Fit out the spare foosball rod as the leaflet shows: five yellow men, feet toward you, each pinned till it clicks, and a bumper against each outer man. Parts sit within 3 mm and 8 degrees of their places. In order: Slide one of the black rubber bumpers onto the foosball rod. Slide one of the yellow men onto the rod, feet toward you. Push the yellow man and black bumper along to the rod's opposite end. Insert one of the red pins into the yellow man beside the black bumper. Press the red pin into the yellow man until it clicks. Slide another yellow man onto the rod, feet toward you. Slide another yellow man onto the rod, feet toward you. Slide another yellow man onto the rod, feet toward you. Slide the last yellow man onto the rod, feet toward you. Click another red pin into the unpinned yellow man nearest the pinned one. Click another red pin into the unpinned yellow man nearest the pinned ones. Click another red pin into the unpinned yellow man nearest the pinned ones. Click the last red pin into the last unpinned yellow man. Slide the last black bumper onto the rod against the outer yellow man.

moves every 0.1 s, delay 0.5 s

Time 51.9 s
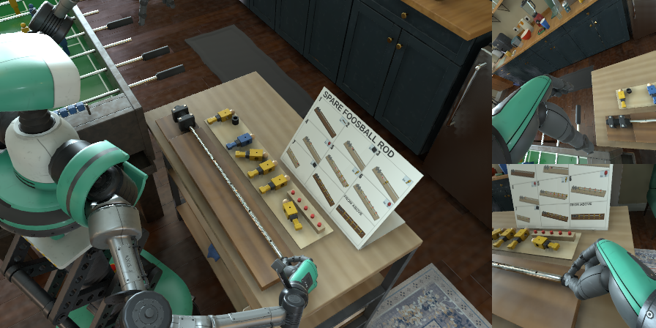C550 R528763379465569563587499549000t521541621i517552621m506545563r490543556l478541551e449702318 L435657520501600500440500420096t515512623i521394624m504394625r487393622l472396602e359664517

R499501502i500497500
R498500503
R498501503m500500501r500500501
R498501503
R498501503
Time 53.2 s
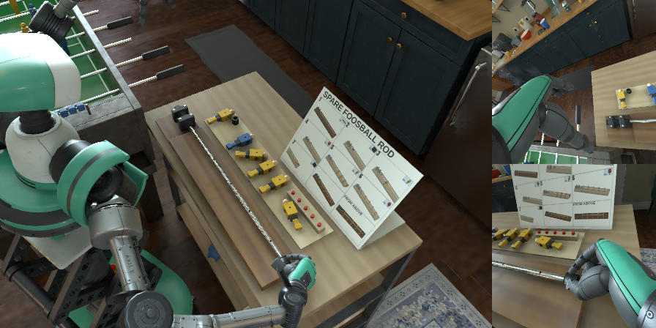C550 R526763381463567564586500551000t516536623i516557624m507544569r490541561l479540555e449702318 L436657519500600500440500420096t515512623i521394624m504394625r487393622l472396602e359664517

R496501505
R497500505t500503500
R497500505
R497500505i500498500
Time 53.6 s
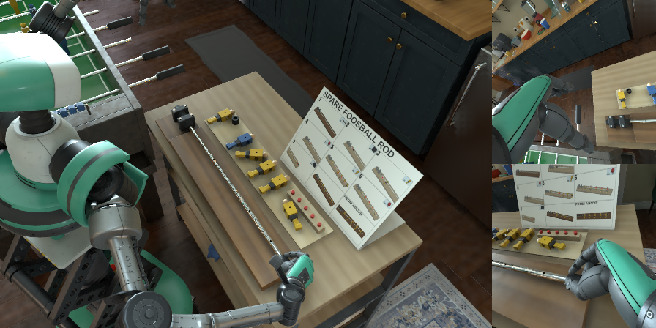C550 R525763383463567564586500551000t516536623i516556624m507544569r490541561l479540555e449702318 L436657519500600500440500420096t515512623i521394624m504394625r487393622l472396602e359664517

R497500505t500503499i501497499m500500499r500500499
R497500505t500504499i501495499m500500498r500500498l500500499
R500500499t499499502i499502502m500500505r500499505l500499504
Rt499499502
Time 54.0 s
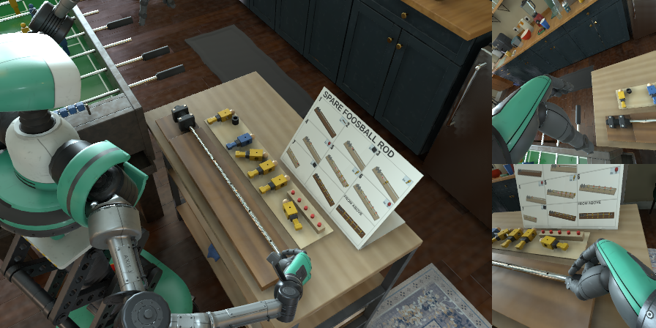C550 R524763385462567564586500551000t516538623i517555623m507544569r490541561l479540555e448701317 L436657520500600500440500420096t515512623i521394624m504394625r487393622l472396602e359664517

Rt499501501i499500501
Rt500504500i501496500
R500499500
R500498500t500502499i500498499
